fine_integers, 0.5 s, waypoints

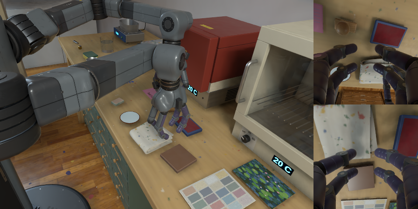R 597 223 68, 5 7 -100, 65 76 8, 35, tips 22 -27 176, 22 27 176, -22 27 176, -22 -27 176. L 564 368 120, 6 -10 -99, 83 -54 11, 34, tips 22 27 176, 22 -26 176, -22 -27 176, -22 26 176. Camera 694 -369 568, -20 81 -56, 96 27 5
59746,22251,6767,10842,29220,1265,3459,2211,-2688,17581,2211,2691,17604,-2211,2690,17604,-2211,-2688,17587,56441,36823,12049,26604,14356,75,3385,2211,2667,17585,2211,-2638,17610,-2211,-2694,17612,-2211,2642,17610

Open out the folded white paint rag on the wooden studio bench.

60254,22055,4169,10610,29247,1241,3505,2211,-2665,17583,2211,2728,17614,-2211,2728,17614,-2211,-2754,17613,56455,36817,12038,26605,14355,68,3396,2211,2684,17587,2211,-2659,17625,-2211,-2659,17625,-2211,2662,17625
